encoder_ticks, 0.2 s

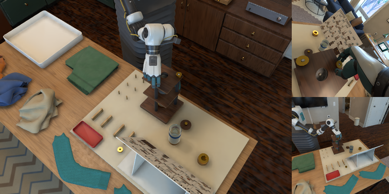R joints 44 3 87 -17 -98 25, 593 -304 289, 0 0 -100, 83 -55 0, 31, tips 14 23 124, 24 69 125, 6 69 124, -10 41 58, -22 41 52. Torso joints 417. Base. Camera 1193 -683 1199, -50 27 -83, 51 86 -3
2548,2079,3038,1857,933,2331,31,14,23,124,24,69,125,6,69,124,-10,41,58,-22,41,52,417,0,0,2048

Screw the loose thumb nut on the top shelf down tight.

2531,2168,3098,2131,938,2098,31,15,24,125,24,69,125,6,70,125,-10,40,62,-21,39,56,417,0,0,2048
